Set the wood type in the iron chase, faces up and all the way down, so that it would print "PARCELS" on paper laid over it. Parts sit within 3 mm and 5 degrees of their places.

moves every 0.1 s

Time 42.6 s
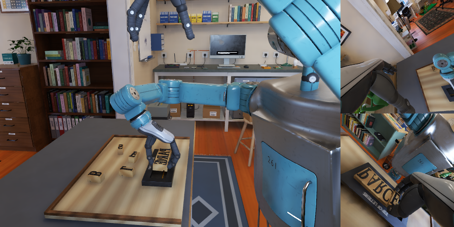C517 R495591423496600498600504491039t515519624i521574625m504574625e503549484 L500497383500600500596500528096t515512623i521394624m504394625e553495342

R498504501500500496500
hold
hold
hold
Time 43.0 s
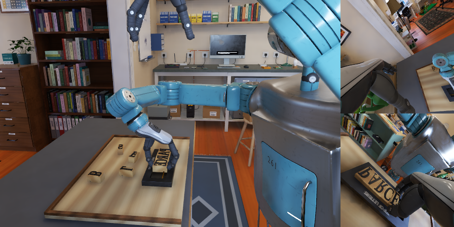C517 R494592423500600498600500491039t515519624i521574625m504574625e502550483 L499497383500600500596500528096t515512623i521394624m504394625e553495342

R500502501t501509499i500494499m500496499e500497501
R500503501t501500500i500499500m500499500
Rt500499500i500501500m500501500
Rt500499500i500502500m500502500
R500500500t500499500i500503500m500503500
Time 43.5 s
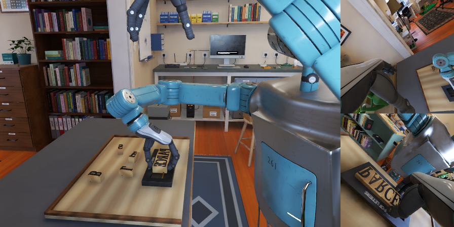C517 R494592423500600498600500491043t514517624i521575625m504576625e502549484 L500497383500600500596500528096t515512623i521394624m504394625e553495342

R500498500t500498500i500503500m500503500
R500492500t501492500i500509500m500509500
R500486500t501493500i500506500m500507500
R496482499500501500500m500504500
